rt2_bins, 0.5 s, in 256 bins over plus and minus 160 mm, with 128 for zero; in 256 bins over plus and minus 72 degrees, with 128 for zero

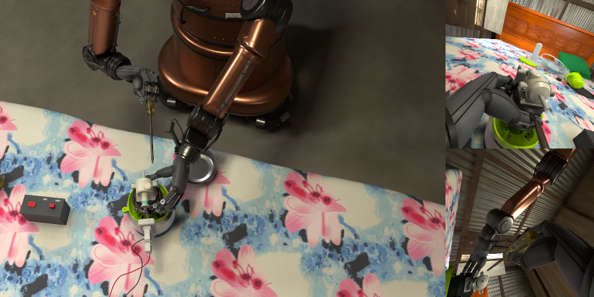R 551 -73 180, 84 51 -17, -31 72 62, 14, tips 12 27 104, 17 53 105, 3 54 106, -10 47 102. L 772 -6 137, 56 -75 -35, -81 -59 -1, 56, tips 13 -3 106, 18 -71 105, 3 -72 105, -11 -76 102. Camera 1172 264 1273, -44 -11 -89, -25 97 1

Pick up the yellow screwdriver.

0 137 135 127 128 128 129 255 128 128 128 128 128 128 128 128 128 128 128 128 128 128 128 128 128 128 126 128 128 128 128 128 128 128 128 128 128 128 128
